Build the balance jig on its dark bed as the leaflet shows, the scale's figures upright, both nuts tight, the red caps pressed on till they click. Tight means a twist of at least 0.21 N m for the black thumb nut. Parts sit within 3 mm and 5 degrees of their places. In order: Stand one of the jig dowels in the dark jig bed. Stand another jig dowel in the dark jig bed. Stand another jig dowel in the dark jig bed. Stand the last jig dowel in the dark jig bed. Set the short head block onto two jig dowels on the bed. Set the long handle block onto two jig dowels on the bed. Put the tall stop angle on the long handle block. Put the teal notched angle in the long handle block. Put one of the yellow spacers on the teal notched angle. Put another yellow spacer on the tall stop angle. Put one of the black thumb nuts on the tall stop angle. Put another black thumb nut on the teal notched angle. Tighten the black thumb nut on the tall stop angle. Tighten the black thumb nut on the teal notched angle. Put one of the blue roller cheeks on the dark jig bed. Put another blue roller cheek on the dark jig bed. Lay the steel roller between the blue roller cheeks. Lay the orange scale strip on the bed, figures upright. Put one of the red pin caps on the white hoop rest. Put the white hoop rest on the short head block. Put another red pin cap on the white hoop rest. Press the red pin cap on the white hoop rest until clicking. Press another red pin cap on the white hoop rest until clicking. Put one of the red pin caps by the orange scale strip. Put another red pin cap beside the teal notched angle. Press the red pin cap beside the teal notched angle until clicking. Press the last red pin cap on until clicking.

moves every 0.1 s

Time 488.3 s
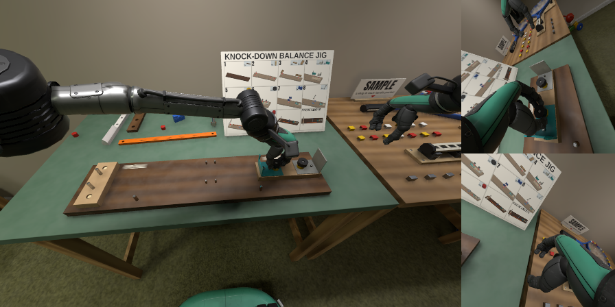C546 R606575341501600500511500599046t515516624i524578626m507577625r490540566l479539559e627534235 L534594328500600501412500452025t515475624i524436625m506435625r490460566l478461560e433528292 E495538

Lt502479494i499509497m499508497l501500497
Lm499509497r500500497
Lt502479493i498511496m499511496r500500497l500500497
hold
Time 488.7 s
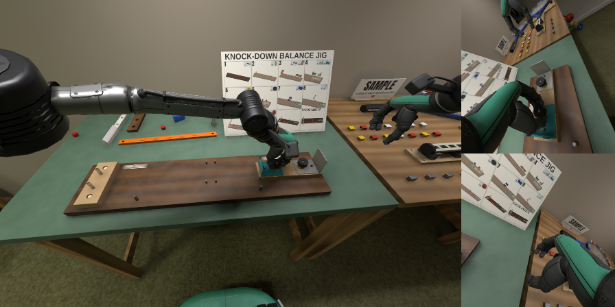C546 R606575341501600500511500599046t515516624i524578626m507577625r490540566l479539559e628534236 L534594328500600501412500452021t515472624i524437625m506435625r490460562l479461557e433528292 E495538

Lt502478493r500500497l500500498
Ll500499498
L501499500t502477493i499511497r500499497l500499498
Ll500499498
Lr500499498l500499498
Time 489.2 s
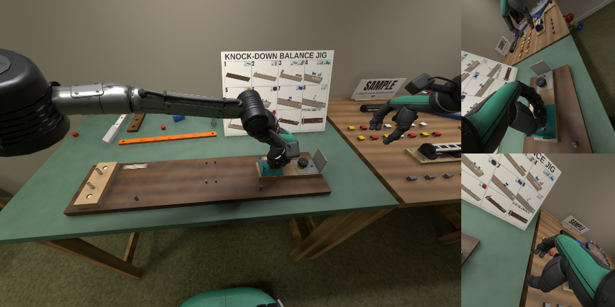C546 R606575341501600500511500599046t515516624i524578626m507577625r490540566l479539559e628534236 L534594328500600501412500452021t515472624i524437625m506435625r490459558l479460553e433528292 E495538

hold
L500499499500503500500t501478493r500499499l500499499
L500499499500510500500
L500499500500515500500
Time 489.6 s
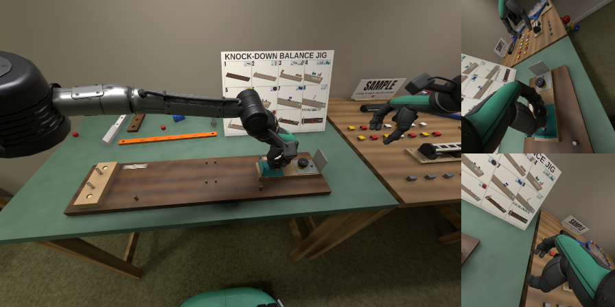C546 R606575341501600500511500599046t515516624i524578626m507577625r490540566l479539559e627534236 L534594328500600501410500457021t516472624i524437625m505436625r490458557l478458551e433529292 E495538

L500499500500517500500r499499499
L500499499500514500500
Lt497478493m501508497
hold
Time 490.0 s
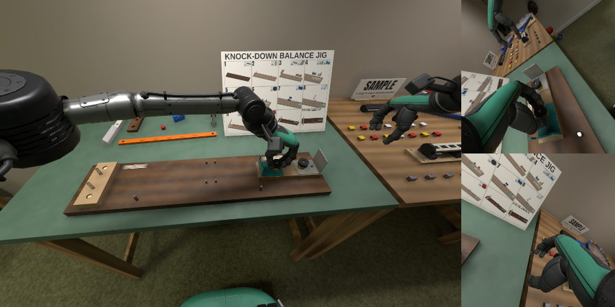C546 R606575341501600500511500599046t515516624i524578626m507577625r490540566l479539559e628534235 L534594328500600501403500474021t519473625i524436625m505437625r490458556l478458551e433533292 E495538

Lt495479493m501507497
hold
Lt494479494i499510497
L500500499500504500500
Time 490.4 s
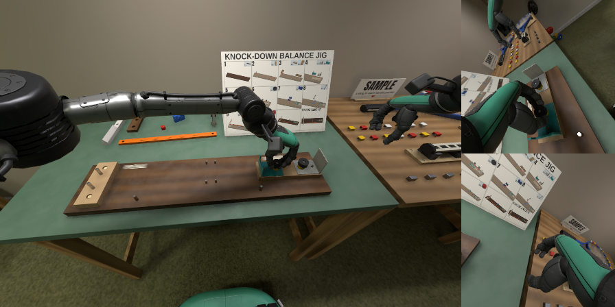C546 R606575341501600500511500599046t515516624i524578626m507577625r490540566l479539559e628534235 L534594328500600501403500474021t519473625i524436625m506437625r490458556l478458551e433533292 E495538

L500500499500511500500t493480494m500506498
L500500499500516500500e505510501
L500499499500517500500
L501499499499514500500t492482494i498509497
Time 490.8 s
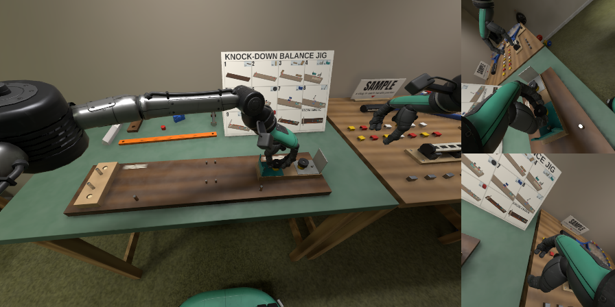C546 R606575341501600500511500599046t515516624i524578626m507577625r490540566l479539559e628534235 L534594328500600501400500492021t519472625i524437625m506436625r490458556l478458551e434537292 E495538

L501500499499508500500t491483494
L501500499500503500500i498508497
Lm501505498
Lt492481494i499509497m501506498
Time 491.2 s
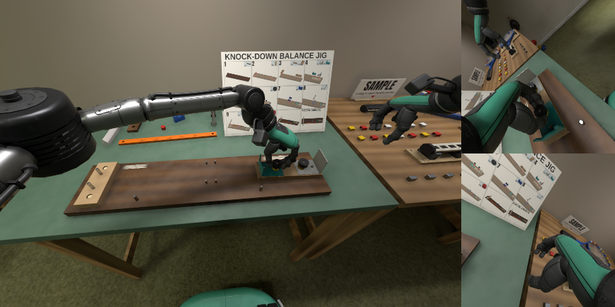C546 R606575341501600500511500599046t515516624i524578626m507577625r490540566l479539559e628534236 L534594328500600500400500499021t517473624i524436625m506437625r490458556l478458551e435538292 E495538

L500499499500504500500t493479493i499511497m501507497
L500499499500510500500t493478493i498511497
L500500499500515500500
L500500498500517500500t493479493
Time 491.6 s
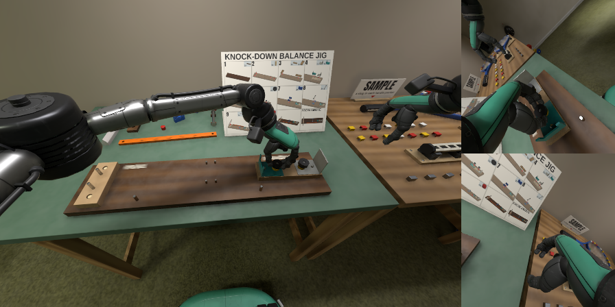C546 R606575341501600500511500599046t515516624i524578626m507577625r490540566l479539559e628534236 L534594328500600501400500507020t517472624i524436625m506437625r490458556l478458551e437541293 E495538

L500500498500514500500
L500500498500508500500t492480493m500506498
L500501499
hold
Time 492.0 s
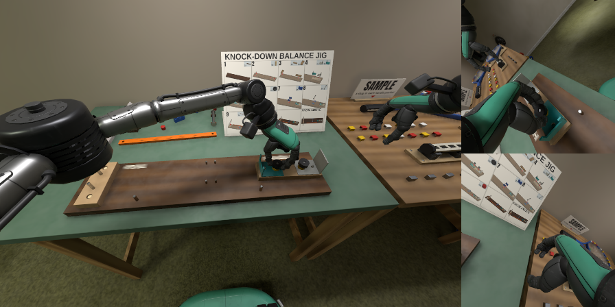C546 R606575341501600500511500599046t515516624i524578626m507577625r490540566l479539559e628534236 L534594328501600501403501522020t517472624i524436626m505437624r490458556l478458551e440542293 E495538

hold
hold
hold
L500500499500505501500
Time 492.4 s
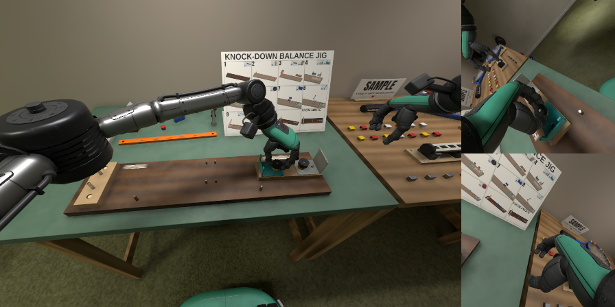C546 R606575341501600500511500599046t515516624i524578626m507577625r490540566l479539559e628534236 L534594328501600500403501522020t517472624i524436626m505437625r490458556l478458551e440542293 E495538

L500500499500509501500
L500500499500510500500
L500500499500509500500
L500500499500507500500
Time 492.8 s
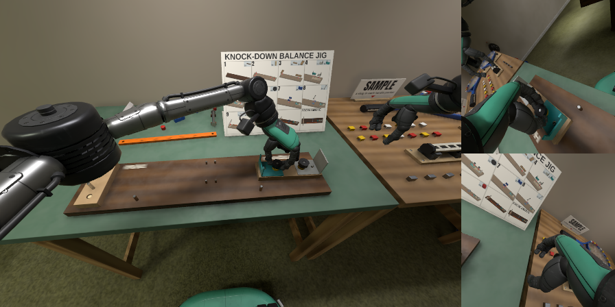C546 R606575341501600500511500599046t515516624i524578626m507577625r490540566l479539559e628534235 L534594328500600501406500534020t517472624i523436626m505437625r490458556l478458551e443543293 E495538

hold
hold
L499501500500499501500e499496500
L498501501500497501500t495486496i499509498m501504499
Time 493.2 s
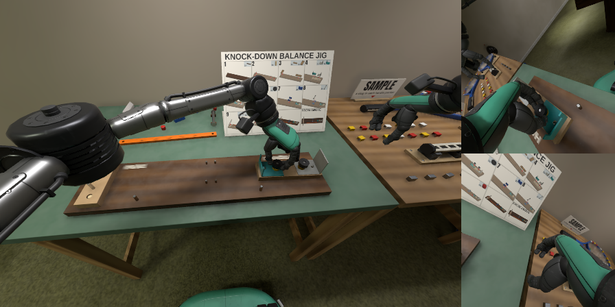C546 R606575341501600500511500599046t515516624i524578626m507577625r490540566l479539559e628534236 L534594328500600500406500535020t517472624i523436626m505437625r490458556l478458551e444543293 E495538

Lt498495499i500503499m500501500
L499500500500499500500t500501500i500499500m500499500
Lt500501500i500499500
Lt499502500i500498500m500498500
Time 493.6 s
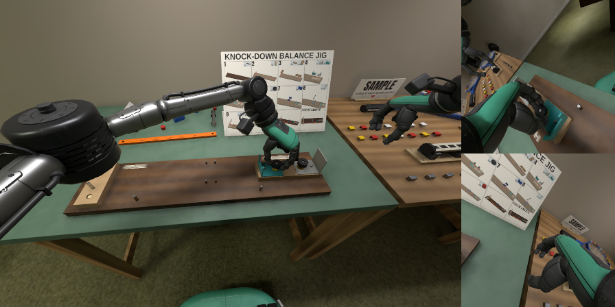C546 R606575341501600500511500599046t515516624i524578626m507577625r490540566l479539559e627534236 L534594328500600500405500533024t518474625i524434626m505436625r490458556l478458551e443543293 E495538

Lt499502500i500498500m500497500
Lt499505500i499494500m500493500r500501501l500501501
Lt498506500i500494500m501491500r501503503l500500503
Lt498504499m501493500r500502506l501502505
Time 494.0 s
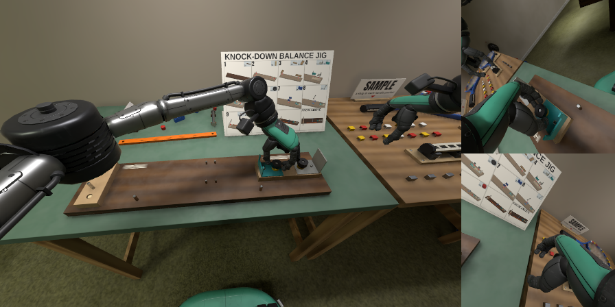C546 R606575341501600500511500599046t515516624i524578626m507577625r490540566l479539559e627534236 L534594328500600500406500533034t517478625i523429626m505430625r490459557l478459552e443543293 E495538

Lt498501500m501497501l500501503
Lr500500503l501502504
Lm500501500r500500502l501501504
Lr500500502l501501503
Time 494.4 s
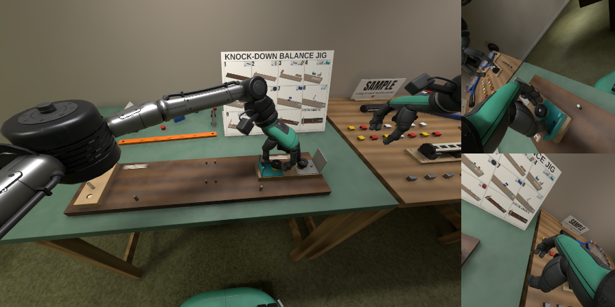C546 R606575341501600500511500599046t515516624i524578626m507577625r490540566l479539559e628534236 L534594328500600500406500533037t515479625i524427626m506427626r490460562l479461557e443543293 E495538

Lr500500502l500500502
Lr500500502
L500498500r500500502
L500492500
L500483500t500501500m501499500
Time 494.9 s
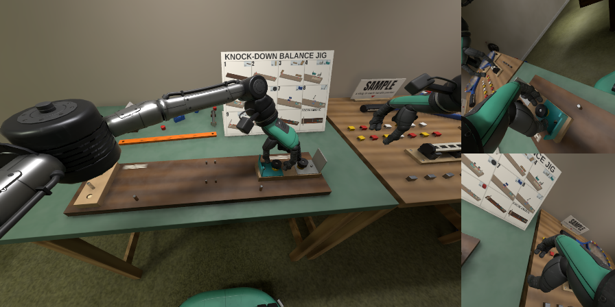C546 R606575341501600500511500599046t515516624i524578626m507577625r490540566l479539559e628534236 L534593328500600500406500533037t515479625i524427626m506427625r490460565l478461559e443542293 E495538

L499474500
L497469500500498500500t500502500i500498500m500498500
L492467502500493500500t500503500i500497500m500497500e489481500
L488470504499489500500t500502500i500498500m500498500e483481499
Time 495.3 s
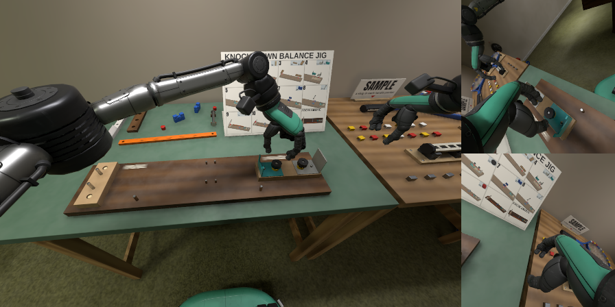C545 R606575341501600500511500599046t515516624i524578626m507577625r490540566l479539559e627534236 L532581329500600501404500529040t515481625i524425626m506425625r490460566l478461559e440536293 E495538

L488477505499489500500t500503500i500497500m500497500
L491487503500492500500
L496493502500496500500
hold
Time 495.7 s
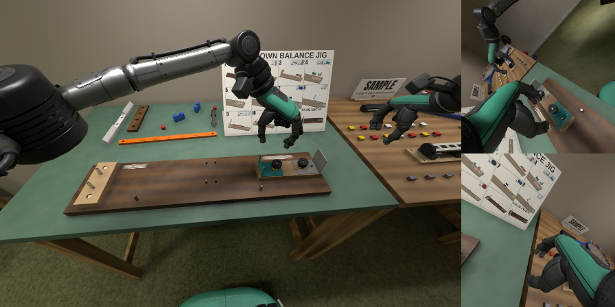C546 R606575341501600500511500599046t515516624i524578626m507577625r490540566l479539559e628534236 L528574330500600500401500517046t515484625i524423626m506423625r490460566l478461559e435532292 E495538

hold
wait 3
L499500500
hold
hold
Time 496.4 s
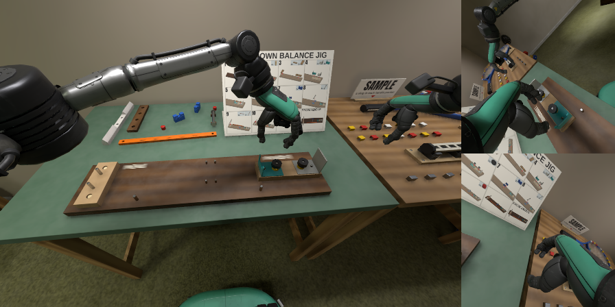C546 R606575341501600500511500599046t515516624i524578626m507577625r490540566l479539559e628534236 L528574330500600500401500517046t515484625i524422626m506423625r490460566l478461559e435532292 E495538

hold
R493500499501499500500 L495500503500496500500t500501500m500499500
R487500498501498500500i500499500 L490499507500492500500t500502500i500498500m500498500
R480499497500497500500 L485499511500488500500
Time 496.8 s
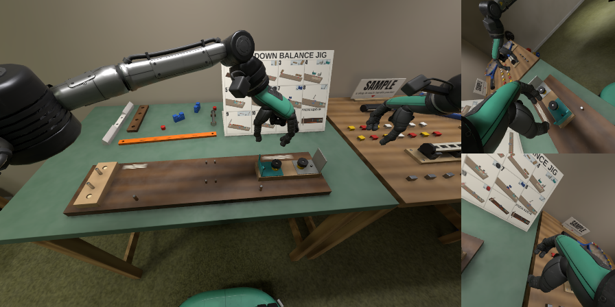C546 R603575341501600501510499599046t515516624i524578626m507577625r490540566l479539559e627534235 L526574332500600500401500512047t515484625i524422626m506422625r490460566l478461559e433532292 E495538

R476499497500496500500t500501500m500499500 L482499513500485500500t500502500
R474500497500495500500 L480499515500484500500i500499500m500499500
R475500496500495500500 L479499515501483500500t500502500i500498500m500498500
R474500496500495500500 L479499515501483500500e482490494
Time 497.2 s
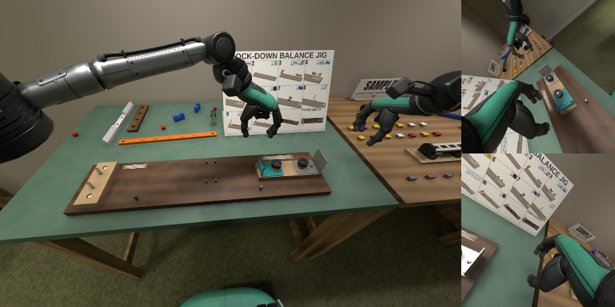C546 R592575339501600501503499600045t515517624i524577626m507576625r490540566l479539559e627535237 L517574338500600500401500485052t515487625i524420626m506420625r490460566l478461559e425530290 E495538

R472499496500495501500i500499500 L479499515500483500500t500502500i500498500m500498500
R472499496500495501500t500501500 L479499516500483500500
R473501496500495500500 L479500516500483500500t500502500i500498500m500498500
R473500497500495500500m500499500 L479499516500483500500t500502500
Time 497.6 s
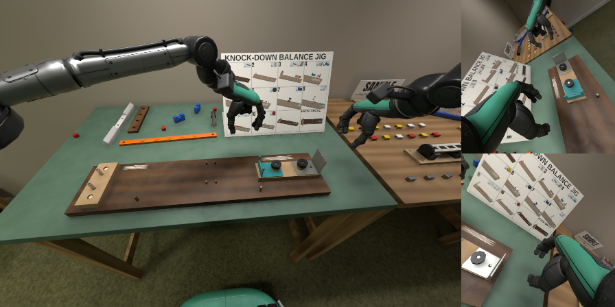C545 R580576338500600501495499600044t515518624i524576626m507576625r490540566l479539559e627535240 L508574346500600500408500461055t515488625i524418626m506418625r490460566l478461559e419528288 E495538

R474500497500495500500m499500500 L479499515500483500500t500503500i500498500m500498500
R474500496500495500500t500505500i500497500m500498500r500500499 L479499515500483500500
R473500496500495500500t500501500i500499500m499500500r499500500 L479499516500483501500t500502500i500498500m500498500e492490495
R473499497500495500500t500505500i500497500m500498500r500500499 L480500516501483501500e494489496
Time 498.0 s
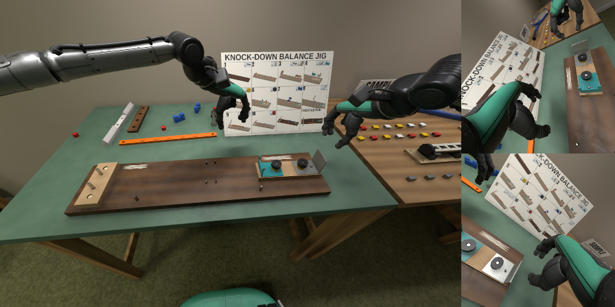C545 R570576336500600501489499599039t515520624i524574626m506575625r490540566l479539559e626536245 L501574351500600500419500442059t515491625i524416626m506416625r490460566l478461559e415524286 E495538

R473500497500494500500t500499500i501500500m500499500r500500501 L480501518501483500500t500502500i500497500m500498500e495491496
R473500497500494500500i501500500 L480502519500483500500m500498500
R473499496500495501500t500499500i500501500 L480502520500483500500t500503500i500498500m500497500
R473501495499495501500 L480505520500483500500m500498500
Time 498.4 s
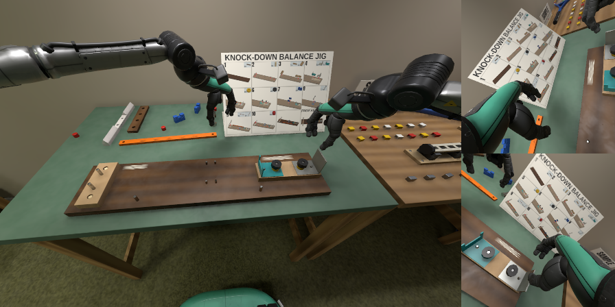C545 R558576335500600501480499598039t515520624i524574626m506574625r490540566l479539559e625537251 L491575360500600500438500421065t515493625i524413626m506413625r490460566l478461559e413522285 E495538

R473499497500495500500i499499500m500499500 L480504522501483500500t500502500i500498500m500498500
R473499497500495500500 L481505523501483501500
R473500497500495500500m501500500 L482507524500483501500t500502499i500498499m500498500
R473500496500495500500m500499500e493499518 L482507523500483500500
